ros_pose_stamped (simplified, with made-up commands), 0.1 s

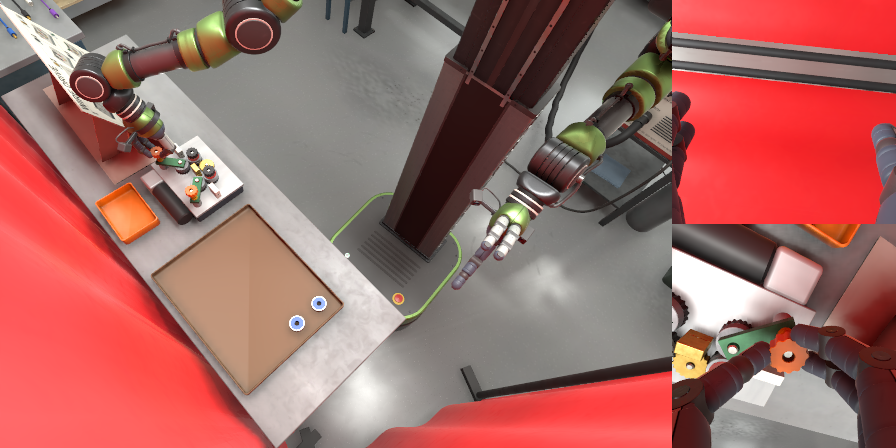R 523 -528 967, 3 -6 -100, 42 -90 7, 15, tips 0 -16 144, 12 13 146, -12 19 147. L 360 214 1215, 100 0 7, 7 0 -100, 126, tips 0 75 145, 12 -74 147, -12 -74 147. Base. Camera 720 166 1857, -36 -24 -90, -66 74 7
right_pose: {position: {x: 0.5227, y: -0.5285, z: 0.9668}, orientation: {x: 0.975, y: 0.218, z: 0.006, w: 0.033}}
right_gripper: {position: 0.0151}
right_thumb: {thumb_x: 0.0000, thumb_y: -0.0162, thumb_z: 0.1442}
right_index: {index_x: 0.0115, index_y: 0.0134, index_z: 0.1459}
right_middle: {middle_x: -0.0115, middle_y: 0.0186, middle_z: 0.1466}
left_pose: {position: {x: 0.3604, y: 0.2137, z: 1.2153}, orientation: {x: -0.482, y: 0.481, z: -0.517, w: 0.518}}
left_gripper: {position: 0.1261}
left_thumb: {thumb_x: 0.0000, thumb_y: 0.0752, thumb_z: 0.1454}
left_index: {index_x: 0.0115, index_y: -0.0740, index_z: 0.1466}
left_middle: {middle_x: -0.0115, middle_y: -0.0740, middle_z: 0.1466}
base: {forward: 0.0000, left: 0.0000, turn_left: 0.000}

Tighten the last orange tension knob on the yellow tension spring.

right_pose: {position: {x: 0.5219, y: -0.5287, z: 0.9683}, orientation: {x: 0.996, y: 0.087, z: 0.001, w: 0.033}}
right_gripper: {position: 0.0006}
right_thumb: {thumb_x: 0.0000, thumb_y: 0.0085, thumb_z: 0.1321}
right_index: {index_x: 0.0115, index_y: -0.0049, index_z: 0.1377}
right_middle: {middle_x: -0.0115, middle_y: -0.0055, middle_z: 0.1359}
left_pose: {position: {x: 0.3602, y: 0.2140, z: 1.2153}, orientation: {x: -0.482, y: 0.481, z: -0.518, w: 0.518}}
left_index: {index_x: 0.0115, index_y: -0.0741, index_z: 0.1465}
left_middle: {middle_x: -0.0115, middle_y: -0.0741, middle_z: 0.1465}
base: {forward: 0.0000, left: -0.0002, turn_left: 0.000}
